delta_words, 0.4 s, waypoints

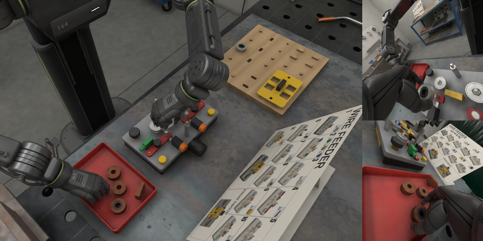R -228 756 305, 0 100 0, 99 0 -10, 29, tips 13 11 105, 13 68 105, 5 36 62, -8 34 55, -18 33 50. L -41 650 454, 0 100 0, 98 0 20, 21, tips 12 -16 104, 12 -62 105, 5 -38 53, -8 -36 47, -18 -35 43. Base. Camera 778, 0 82 58, 100 0 0

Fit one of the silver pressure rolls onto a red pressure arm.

R right 0 close 1t500500500i500500500m500500499l500500500 L left 2 down 15 away 2 tipaway 0 close 15t501482496i502517495m500500500r500500500l500500500 B500500500
